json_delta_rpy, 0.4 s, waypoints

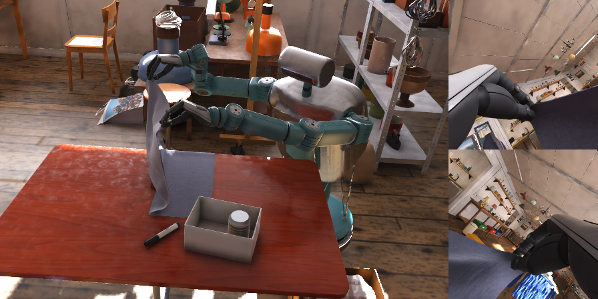R 693 -410 1052, 66 -22 -72, 69 -23 69, 0, tips 15 40 125, 22 54 126, 4 51 125. L 893 -38 1067, 83 -32 -46, -43 17 -89, 0, tips 15 -40 126, 22 -53 126, 4 -51 127. Camera 1559 921 1684, -59 -61 -52, -74 67 5

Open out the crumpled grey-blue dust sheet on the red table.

{"right": {"position": {"x": 2.0, "y": -2.3, "z": -3.9}, "rotation": {"roll": -0.1, "pitch": 0.1, "yaw": -0.1}, "thumb": {"thumb_x": 0.3, "thumb_y": 8.9, "thumb_z": -2.2}, "index": {"index_x": -0.8, "index_y": -6.6, "index_z": -2.3}, "middle": {"middle_x": 0.5, "middle_y": -2.1, "middle_z": -0.8}}, "left": {"position": {"x": 0.7, "y": -0.8, "z": -4.1}, "rotation": {"roll": 0.0, "pitch": 0.3, "yaw": 0.1}, "thumb": {"thumb_x": 2.3, "thumb_y": -20.9, "thumb_z": -7.0}, "index": {"index_x": -1.6, "index_y": 11.7, "index_z": -4.3}, "middle": {"middle_x": 0.6, "middle_y": 6.9, "middle_z": -3.7}}}
